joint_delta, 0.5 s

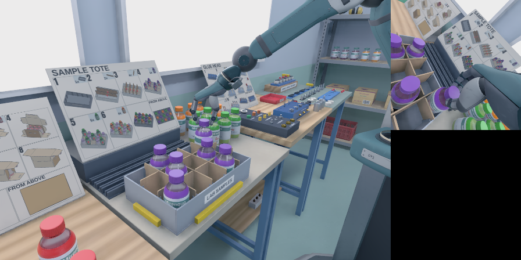R joints 41 25 104 15 0, 513 -379 138, 0 0 -100, 75 -67 0, 28, tips 15 25 124, 21 69 125, 4 68 125. Torso joints 610. Base. Camera 888 293 412, -42 -83 -37, -90 44 3

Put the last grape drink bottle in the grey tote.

R500511507482500485t502521494i499486496m501493497 B500500500
